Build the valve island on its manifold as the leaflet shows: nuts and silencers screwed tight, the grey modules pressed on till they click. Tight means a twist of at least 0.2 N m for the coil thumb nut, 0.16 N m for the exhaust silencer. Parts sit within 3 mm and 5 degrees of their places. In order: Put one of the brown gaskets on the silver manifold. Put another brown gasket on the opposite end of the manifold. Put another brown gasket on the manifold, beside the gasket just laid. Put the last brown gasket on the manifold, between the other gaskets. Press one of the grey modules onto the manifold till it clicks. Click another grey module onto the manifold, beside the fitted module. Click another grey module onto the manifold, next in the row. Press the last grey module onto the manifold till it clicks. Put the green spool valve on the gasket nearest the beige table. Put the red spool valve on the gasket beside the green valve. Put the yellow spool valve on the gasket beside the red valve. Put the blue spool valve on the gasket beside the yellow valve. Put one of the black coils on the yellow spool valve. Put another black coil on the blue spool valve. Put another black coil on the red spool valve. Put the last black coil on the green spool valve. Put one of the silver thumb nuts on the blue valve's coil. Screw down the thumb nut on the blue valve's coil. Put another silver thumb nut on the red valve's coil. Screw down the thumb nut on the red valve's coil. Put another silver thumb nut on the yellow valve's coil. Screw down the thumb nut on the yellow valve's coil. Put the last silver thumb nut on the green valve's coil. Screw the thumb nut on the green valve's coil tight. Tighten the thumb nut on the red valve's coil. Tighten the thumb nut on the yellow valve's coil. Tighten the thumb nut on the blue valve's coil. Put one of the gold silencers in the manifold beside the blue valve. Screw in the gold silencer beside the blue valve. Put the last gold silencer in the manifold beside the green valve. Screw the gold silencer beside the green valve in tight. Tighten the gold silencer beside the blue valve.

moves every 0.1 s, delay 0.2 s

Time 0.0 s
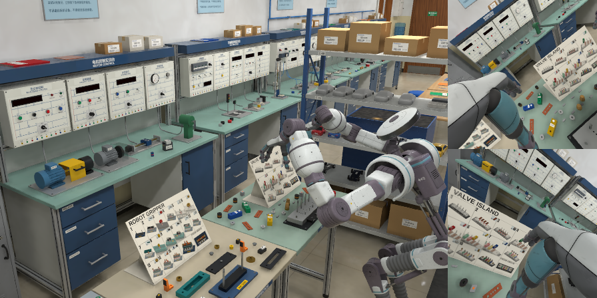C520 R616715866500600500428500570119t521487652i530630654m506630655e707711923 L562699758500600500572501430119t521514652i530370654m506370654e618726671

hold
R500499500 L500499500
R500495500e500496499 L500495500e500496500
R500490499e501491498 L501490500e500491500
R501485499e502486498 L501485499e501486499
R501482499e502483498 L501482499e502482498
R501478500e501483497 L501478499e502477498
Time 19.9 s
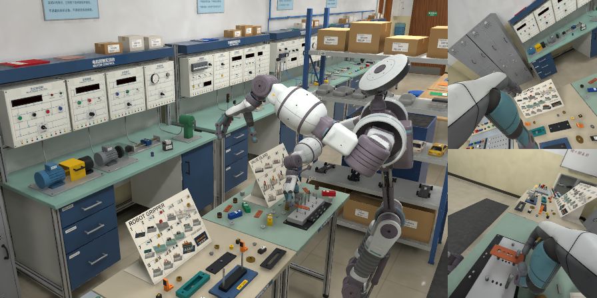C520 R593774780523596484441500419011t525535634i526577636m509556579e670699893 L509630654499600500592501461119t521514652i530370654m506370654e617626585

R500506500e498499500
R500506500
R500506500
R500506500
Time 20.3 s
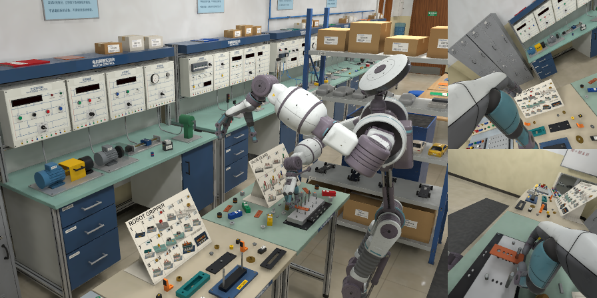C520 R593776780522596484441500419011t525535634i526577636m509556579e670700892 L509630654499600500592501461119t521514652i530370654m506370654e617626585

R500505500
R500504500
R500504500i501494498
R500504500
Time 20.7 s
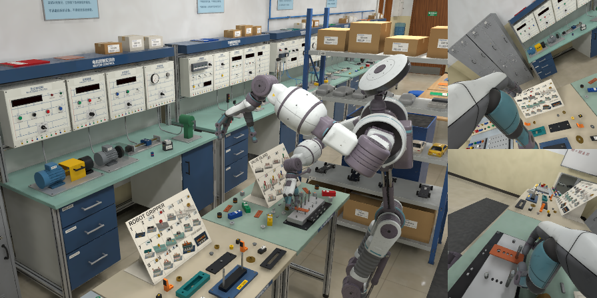C520 R593778780522596484441500419011t525535634i526577635m509556579e670700892 L509630654499600500592501461119t521514652i530370654m506370654e617626585

R500504500
R500504500i501494497
R500504500
R500505500
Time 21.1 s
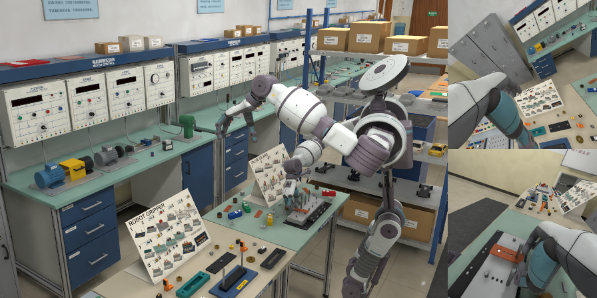C520 R593780780523596484441500419011t525536634i526577636m509556579e670701892 L509630654499600500592501461119t521514652i530370654m506370654e617626585

R500505500
R500504500
R500503500
R500503500
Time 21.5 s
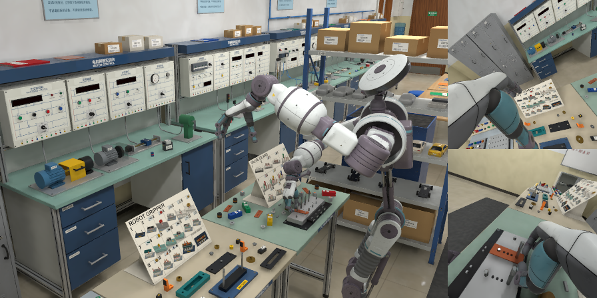C520 R593782780523596484441500419011t525535634i526577636m509556579e670702891 L509630654499600500592501461119t521514652i530370654m506370654e617626585

R500503500
R500503500
Rt500509497i501493497
R500500500t501511496i502491496
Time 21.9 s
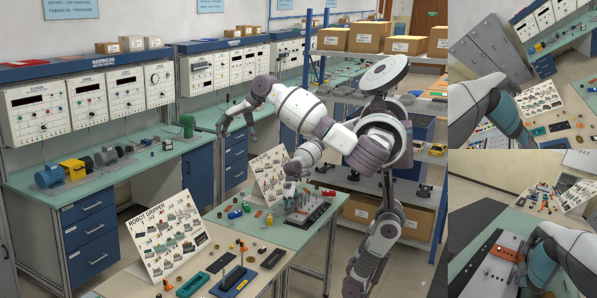C520 R593783780522596484441500419011t525535634i526577636m509556579e670703891 L509629654499600500592501461119t521514652i530370654m506370654e617626585

Ri502490496
hold
hold
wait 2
Rt500509496i501492496
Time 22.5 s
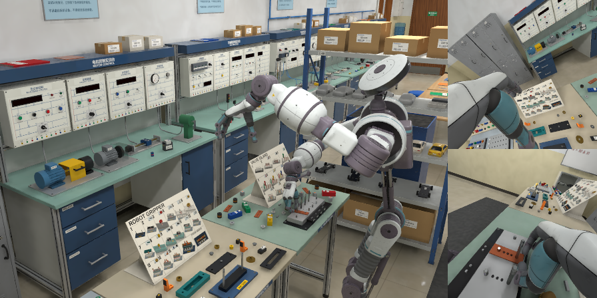C520 R593783780522596484441500419011t525536634i527577636m509556579e670703891 L509630654499600500592501461119t521514652i530370654m506370654e617626585

Rt500504499i500496499
Rt500499500i500501500
hold
Rt500499500
Rt500498500i500502500
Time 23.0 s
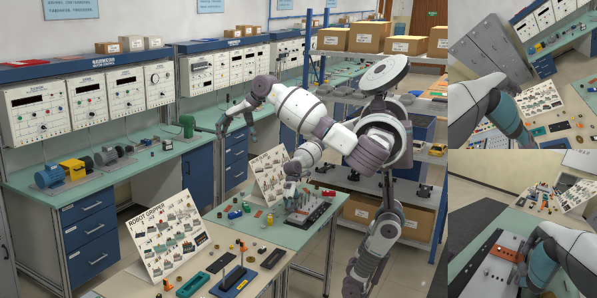C520 R593783780522596484441500419011t525535634i526577636m509556579e670703891 L509630654499600500592501461119t521514652i530370654m506370654e617626585

Rt500497500i500503500
Rt500494500i499507500m500499503
Rt500494500i499508499m500499507
Rt500497500m500500507
Rm500500508
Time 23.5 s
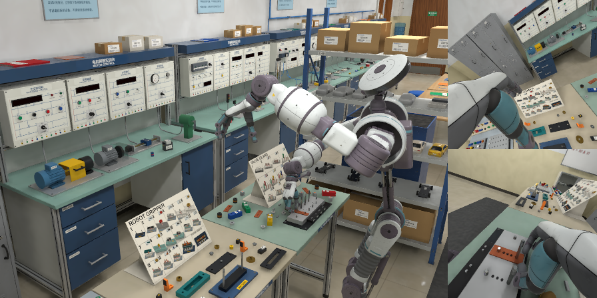C520 R593783780522596484441500419019t525530634i526583636m509555581e670703891 L509630654499600500592501461119t521514652i530370654m506370654e617626585

Rm500500506
Rm500499505
R500498500t499500499m500499503
R500496500
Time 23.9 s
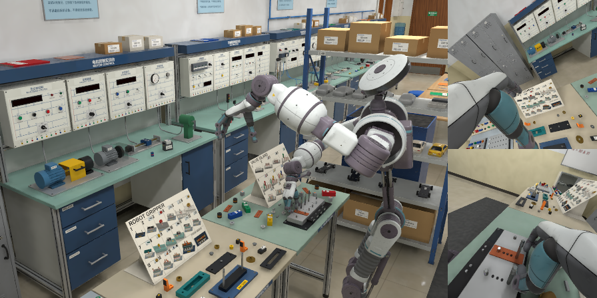C520 R593783780522596484441500419022t525529634i526587635m509555589e670703891 L509630654499600500592501461119t521514652i530370654m506370654e617626585

R500492500m500500501
R500489500
R500483500501497500500
R500476500501493500500i499501500
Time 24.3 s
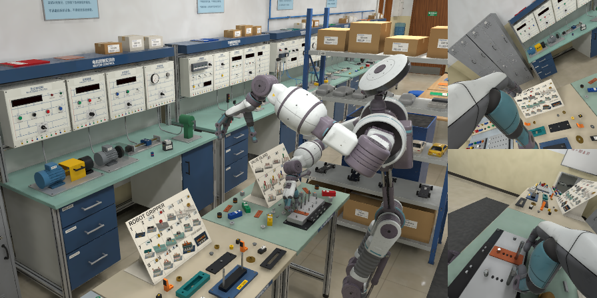C520 R593781780522596484441500419021t524529633i526587635m509554593e670702892 L509630654499600500592501461119t521514652i530370654m506370654e617626585

R499466499500489500500
R499459499500486500500
R499459499500486500500e483480502
R500463499500487500500
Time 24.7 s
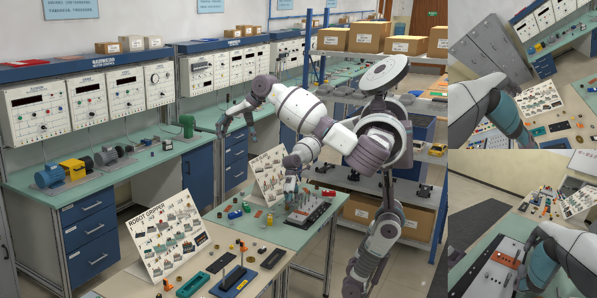C520 R593771780523596486448500414022t524529633i525588635m509554593e668698892 L509629654499600500592501461119t521514652i530370654m506370654e617626585

R500471499500490500500
R500478499500492500500
R500487499
R500495500500498499500
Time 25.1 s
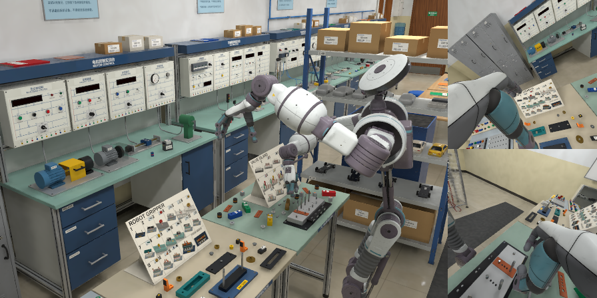C520 R593756780524597491464500407022t524529633i525588635m509554593e662691893 L509630654499600500592501461119t521514652i530370654m506370654e617625585

R500500500
hold
hold
Re496488503
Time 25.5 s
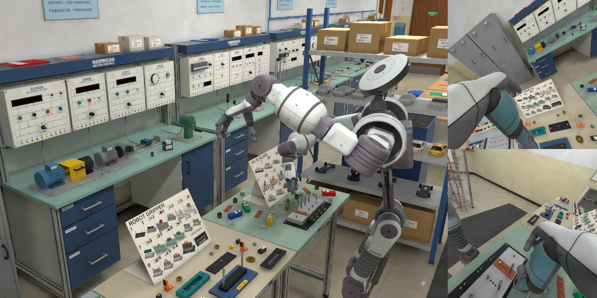C520 R593753780525597492468500405022t524529633i525588635m509554593e661690893 L509630654499600500592501461119t521514652i530370654m506370654e617626585

Re491476505
Re488469505
Re488468504
Re487468503
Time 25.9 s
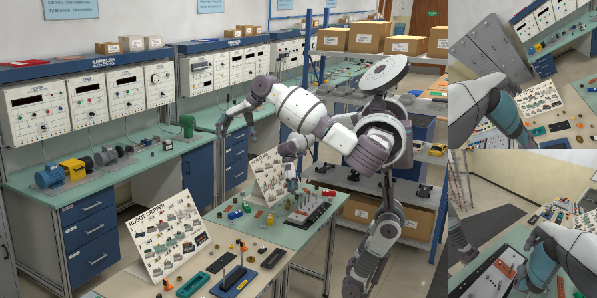C520 R593753780525597492468500405022t524529633i525588635m509554593e659685894 L509629654499600500592501461119t521514652i530370654m506370654e617626585

Re487468501
Re487469500
Re487468499
R500500499e486469497
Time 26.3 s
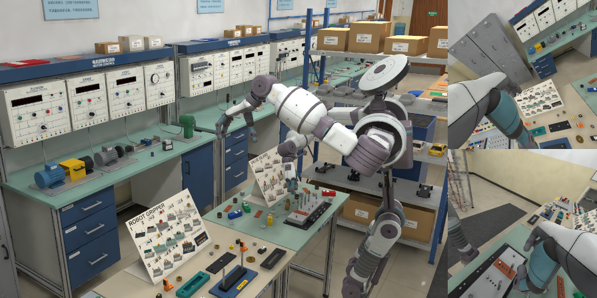C520 R593753780525597492468501405022t524529633i525588635m509554593e653672895 L509630654500600500592500461119t521514652i530370654m506370654e617626585

Re486469496
Re486469495
Re486470494
Re486470492
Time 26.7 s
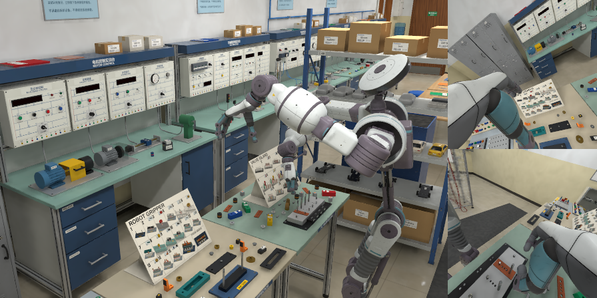C520 R592753780525597492468500405022t524529633i525588635m509554593e646656893 L509629654499600500592501461119t521514652i530370654m506370654e617625585

Re486470491
Re486472490
Re486473490
Re487474489
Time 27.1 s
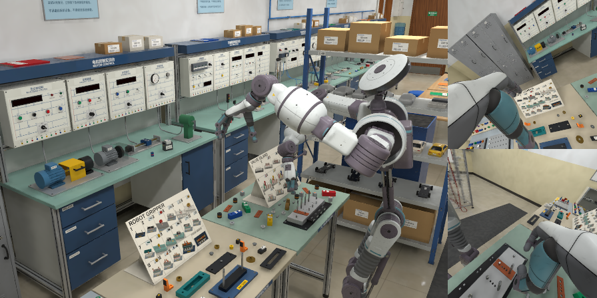C520 R593753780525597492468500405022t524529633i525588635m509554593e640644890 L509629654499600500592501461119t521514652i530370654m506370654e617625585

hold
Re497492496
hold
hold
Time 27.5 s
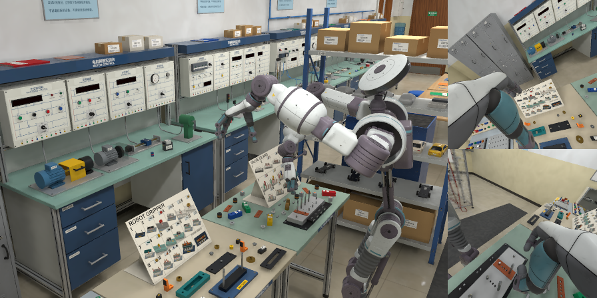C520 R592753780525597492468501405022t524529633i525588635m509554593e637637887 L509630654499600500592501461119t521514652i530370654m506370654e617625585

hold
R500500501500499500500
R504499509500495501500
R509499519500489502500e520518516
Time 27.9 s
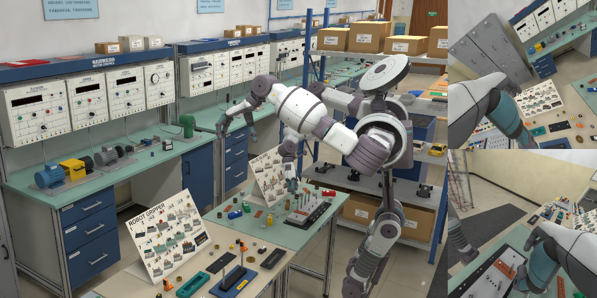C520 R593753780525597492468501405022t524529633i525588635m509554593e637637886 L509630654499600500592501461119t521514652i530370654m506370654e617625585

R515500531500482502500e527526521
R519501540500476501500e526522518
R520500545500473501500e523512513
R520499546500472501500e519504510
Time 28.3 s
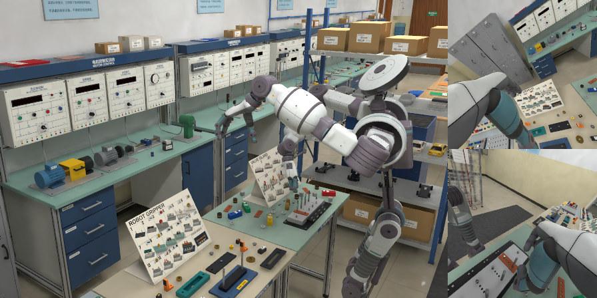C520 R596753787523597496483500401022t524529633i525588635m509554593e644643892 L509630654499600500592501461119t521514652i530370654m506370654e616626585

R522501545500471501500e515502508
R522501546501471501500e513499507
R521499547501471501500e512496506
R522499548501471500500e511494505
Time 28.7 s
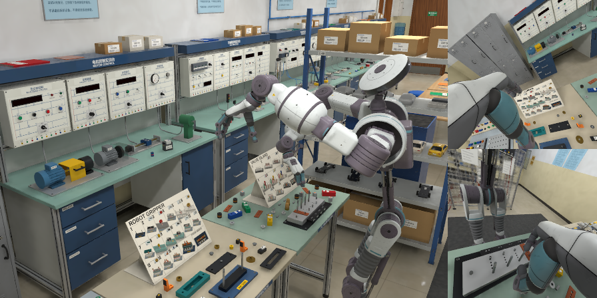C520 R606753809519598505527499404022t524529633i525588635m509554593e655646898 L509630654499600500592501461119t521514652i530370654m506370654e617626585

R523501548501471500500e512494505
R522500547500471500500e518501507
R522500547500471500500e522507509
R523501547500471500500e522504508
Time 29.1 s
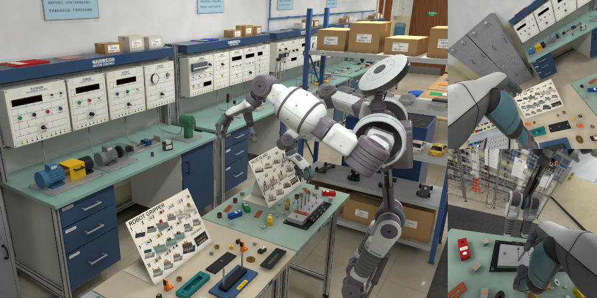C520 R613753827514598511559500420022t524529633i525588635m509554593e661645901 L509630654499600500592501461119t521514652i530370654m506370654e616626585

R521502546500471501500e519498506
R519506542500471501500e519503506
R515523530501471500500e508518503
R509540517501471500500e491523497
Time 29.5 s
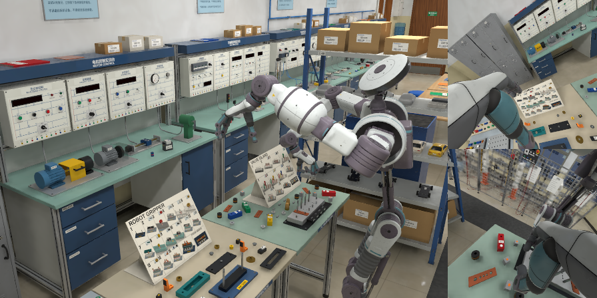C520 R623753849506599513589500455022t524529633i525588635m509554593e673647905 L509629654499600500592501461119t521514652i530370654m506370654e617626585

R502549507500472500500e478521492
R500552502500474500500e478528491
R501548500500478500500e485533493
R501540500500481500500e488527494
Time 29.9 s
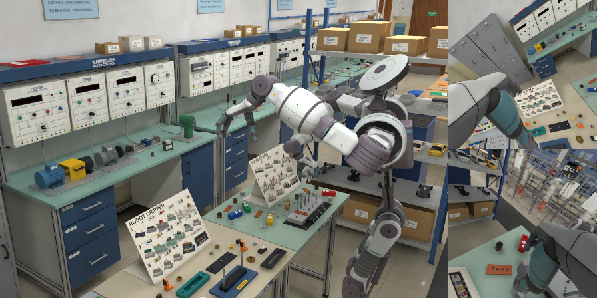C520 R626767855501599513599500489022t524529633i525588635m509554593e670654904 L509629654499600500592501461119t521514652i530370654m506370654e617625585

R500529500500486501500
R500521499500490501500
R501511499500494501500
R501504499
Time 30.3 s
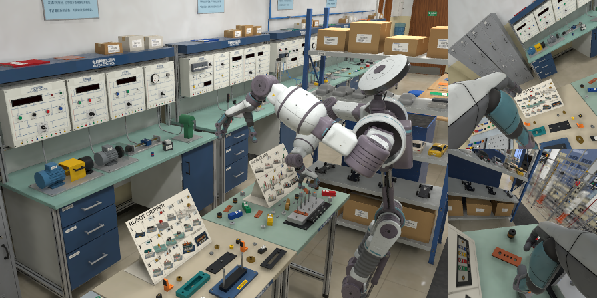C520 R626784856499599512599500516022t524529633i525588635m509554593e665665901 L509629654499600500592501461119t521514652i530370654m506370654e617626585

R499500500
hold
hold
hold
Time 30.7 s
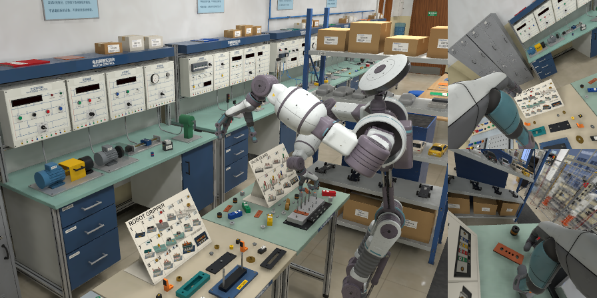C520 R626787855497599512598500521022t524529633i525588635m509554593e664666901 L509630654499600500592501461119t521514652i530370654m506370654e617626585

hold
R501501500
R503501500
R504502500500501500500
R504503500
R503504500
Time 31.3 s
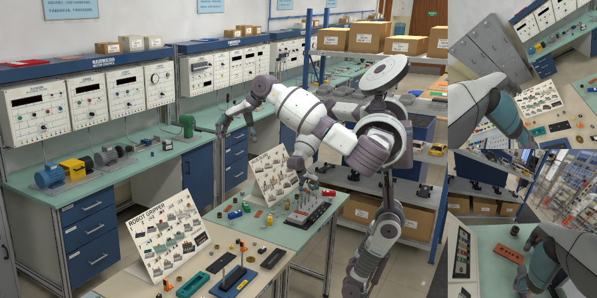C520 R627787855497599512598500521022t524529633i525588635m509554593e664666901 L509630654499600500592501461119t521514652i530370654m506370654e617626585

R503504500
R502504500
R502504500
R501504500
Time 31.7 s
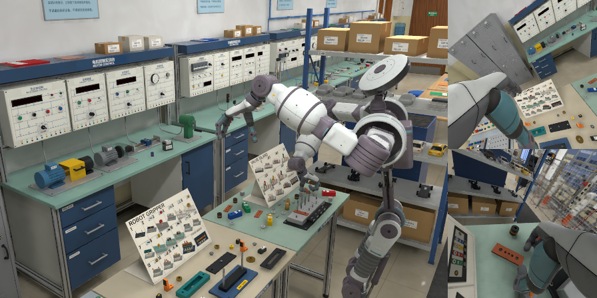C520 R628789855497599512598500520022t524529633i525588635m509554593e665667901 L509630654499600500592501461119t521514652i530370654m506370654e617626585

R501505500
R500505500
R500504500
R500502500
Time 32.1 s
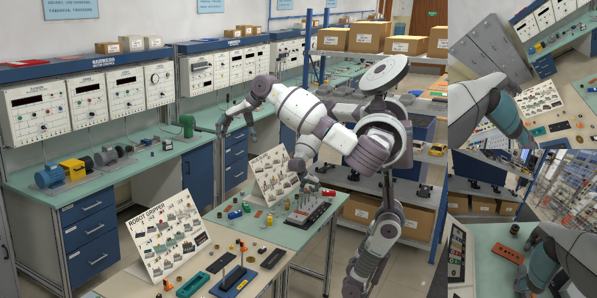C520 R629791855497599512598500520022t524529633i525588635m509554593e664668901 L509630654499600500592501461119t521514652i530370654m506370654e617626585

R500502500
R500502500
R500502500
R500502500
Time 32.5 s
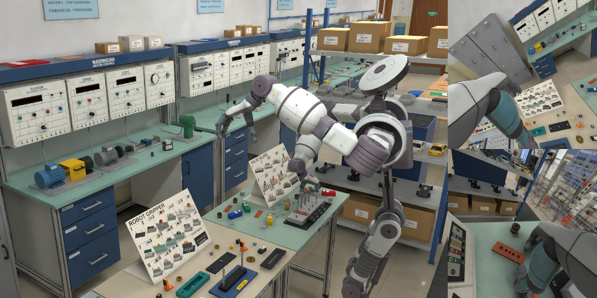C520 R629792855497599512598500520022t524529633i525588635m509554593e664669900 L509630654499600500592501461119t521514652i530370654m506370654e617626585

R500503500i500500501
R500500500t500499501
hold
hold
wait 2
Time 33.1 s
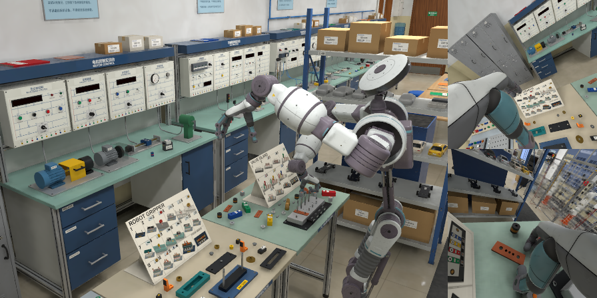C520 R629792855497599512598500520022t524528633i525588635m509554593e664669900 L509630654499600500592501461119t521514652i530370654m506370654e617626585

hold
Rt500504500i500497500
Rt500505500i500495500
hold
Ri500495500
Ri500495500
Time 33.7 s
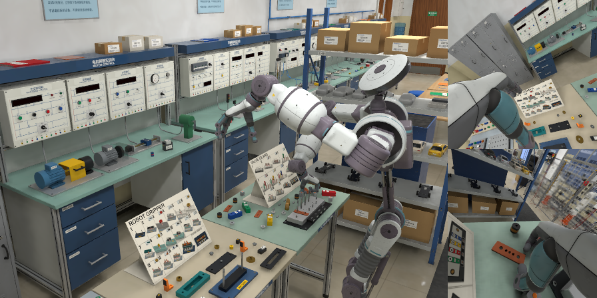C520 R629792855497599512598500520017t524532633i525584635m509554593e664669900 L509630654499600500592501461119t521514652i530370654m506370654e617626585

R500500500500501499500t500501500
Rt500503500i500495500
R500500500500500500500t500504500i500495500
Rt500499500i500500501
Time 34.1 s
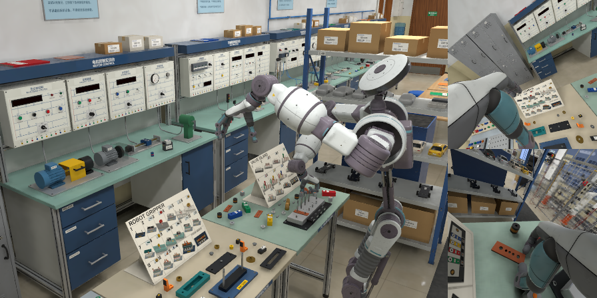C520 R629792855498599512598500520012t524534633i526579635m509554593e664669900 L509630654499600500592501461119t521514652i530370654m506370654e617626585

R500501500t501502498i501497498m500500499
Rm500500497
Rt500504499i500496499m500500496
Ri500496499
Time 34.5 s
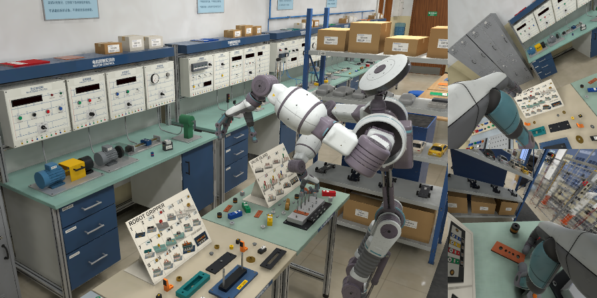C520 R629792855498599512598500520011t524535633i527578635m509554592e664669900 L509630654499600500592501461119t521514652i530370654m506370654e617626585

Rt500504499i501495498m500500497
hold
Rm500500498
R499494499500501500500
R498482497500504500500t500505498i501494497m500500498
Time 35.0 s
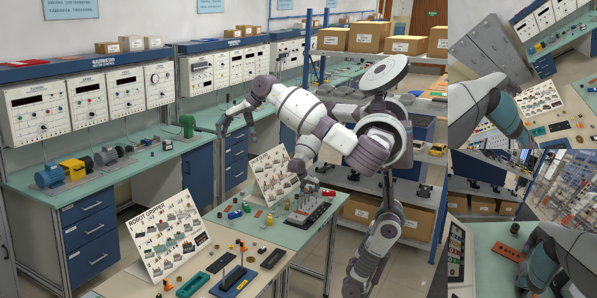C520 R629792855498599512598500520011t524535633i526578635m509555587e664669900 L509630654499600500592501461119t521514652i530370654m506370654e617626585

R497472493500510500500t500507498i501493497
R496469487500518500500
R495472483500523499500t501508497i501492497m500500498
R493475481500526499500e503493502
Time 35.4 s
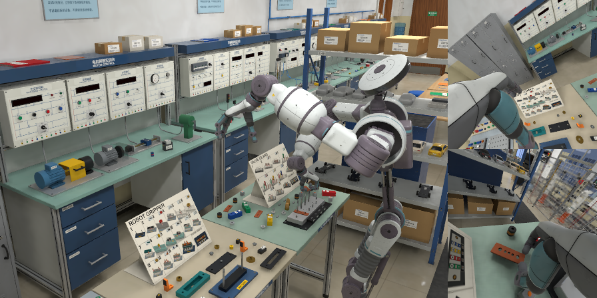C520 R628785854498599512599500513010t524535633i527578635m509555585e666666902 L509629654499600500592501461119t521514652i530370654m506370654e617626585

R492479481500528499500t501509496i501491496m500500498e504494502
R492481481499528500500e507496503
R493484481499528500500t501511496i502489496m500501498e510498504
R493485481499528500500e511499504
